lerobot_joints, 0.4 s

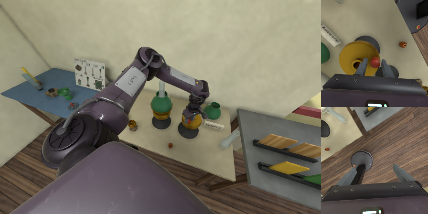R joints 3 130 20 122 -84 46 131, 353 -330 518, 0 0 -100, 0 -100 0, 110. L joints 98 27 -128 77 -58 14 -147, 551 208 185, 0 0 -100, -95 32 0, 41. Torso joints 845. Base. Head 44 48. Camera 109 54 796, 48 47 -74, 69 -72 0
{"right_j1.pos": 3.0, "right_j2.pos": 130.4, "right_j3.pos": 20.4, "right_j4.pos": 122.0, "right_j5.pos": -83.7, "right_j6.pos": 45.7, "right_j7.pos": 131.1, "right_grip.pos": 100, "left_j1.pos": 97.9, "left_j2.pos": 27.4, "left_j3.pos": -128.2, "left_j4.pos": 77.3, "left_j5.pos": -57.6, "left_j6.pos": 13.9, "left_j7.pos": -146.9, "left_grip.pos": 37, "t1.pos": 844.7, "forward.pos": 0.0, "left.pos": 0.0, "turn_left.pos": 0.0, "pan.pos": 43.9, "tilt.pos": 47.8}

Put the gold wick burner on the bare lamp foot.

{"right_j1.pos": 3.1, "right_j2.pos": 130.4, "right_j3.pos": 20.4, "right_j4.pos": 122.0, "right_j5.pos": -83.8, "right_j6.pos": 45.8, "right_j7.pos": 131.1, "right_grip.pos": 100, "left_j1.pos": 98.1, "left_j2.pos": 27.4, "left_j3.pos": -128.2, "left_j4.pos": 77.5, "left_j5.pos": -57.8, "left_j6.pos": 14.1, "left_j7.pos": -146.8, "left_grip.pos": 40, "t1.pos": 844.7, "forward.pos": 0.0, "left.pos": 0.1, "turn_left.pos": 0.0, "pan.pos": 43.8, "tilt.pos": 47.8}
